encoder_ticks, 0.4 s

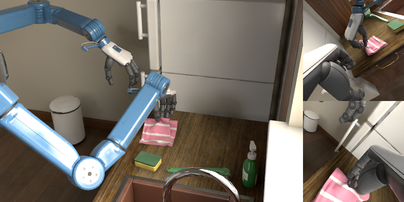R joints 32 25 -18 98 54 -85 -27, 760 -189 68, 2 3 -100, 59 80 4, 0, tips 21 51 176, 30 69 178, 6 69 177, -18 70 173, -39 73 155. L joints 83 40 -89 114 64 -58 35, 676 14 171, -1 0 -100, -70 72 0, 80, tips 21 -16 176, 29 -117 178, 6 -117 178, -17 -118 173, -39 -120 155. Torso joints 484. Camera 105 -1440 1001, 38 77 -52, 88 -47 -4
2410,2334,1841,3163,2667,1085,1745,0,21,51,176,30,69,178,6,69,177,-18,70,173,-39,73,155,2996,2500,1040,3349,2777,1392,2442,80,21,-16,176,29,-117,178,6,-117,178,-17,-118,173,-39,-120,155,484

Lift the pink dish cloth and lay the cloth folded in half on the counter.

2410,2334,1841,3163,2667,1085,1745,0,23,63,173,29,63,176,6,69,176,-18,70,173,-39,73,155,2996,2499,1040,3349,2777,1392,2442,81,21,-15,176,29,-117,178,5,-117,178,-17,-118,173,-39,-120,155,484
